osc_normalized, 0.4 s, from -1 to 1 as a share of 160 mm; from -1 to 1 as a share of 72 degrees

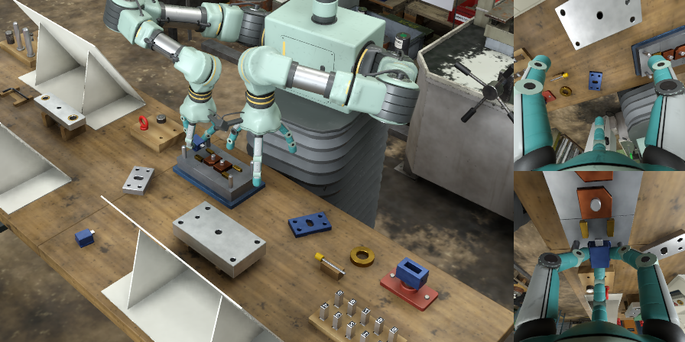R 343 -194 91, -2 -17 -98, 74 -66 10, 25, tips 0 -22 145, 20 11 146, -14 9 145. L 478 110 250, 0 0 -100, 0 -100 0, 142, tips 0 82 147, 71 -41 147, -71 -41 147. Camera 1532 830 1243, -64 -44 -63, -57 82 1

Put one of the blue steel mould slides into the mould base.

[-0.005, -0.010, -0.039, -0.010, -0.002, 0.000, 0.85, 0.000, 0.000, 0.000, 0.000, 0.000, 0.000, 0.000, 0.000, 0.000, 0.000, 0.000, 0.000, 0.000, 0.000, 0.000, -1.00, 0.000, 0.000, 0.000, 0.000, 0.000, 0.000, 0.000, 0.000, 0.000]
